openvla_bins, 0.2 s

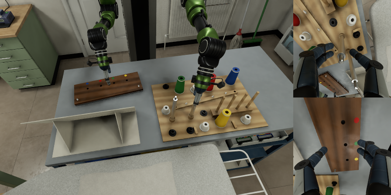R -222 -119 1000, 4 60 80, -21 -78 59, 76, tips 0 -47 145, 12 46 147, -12 46 147. L 225 5 784, 4 60 80, -35 76 -55, 39, tips 0 27 145, 12 -29 146, -12 -29 146. Base. Camera 813, -4 -60 -80

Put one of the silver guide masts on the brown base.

128 128 128 128 128 128 153 128 128 128 128 128 128 128 128 128 128 132 133 128 128 128 79 128 133 129 128 126 129 128 126 129 128 128 128
